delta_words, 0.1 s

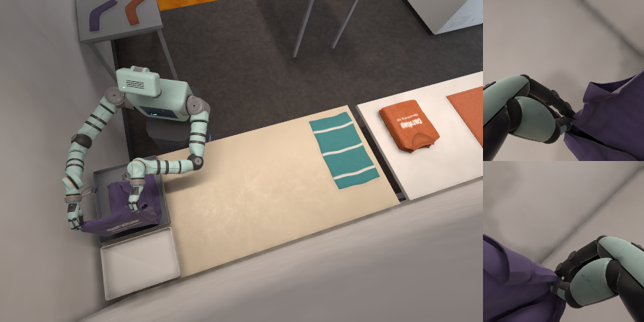R -704 1111 80, 8 77 -64, 9 -64 -76, 0, tips 14 37 102, 19 48 105, 4 45 103. L -462 1111 154, 4 76 -64, -4 64 76, 0, tips 12 -43 101, 19 -48 105, 2 -46 105. Base. Camera 1430, 2 94 34, 100 -3 0

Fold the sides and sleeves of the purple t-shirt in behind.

R right 2 up 15 near 7 tipaway 0t503527484i497477488m500493496 L right 2 up 15 near 7 tipaway 0t506477485i497522488m502510494 B500500500
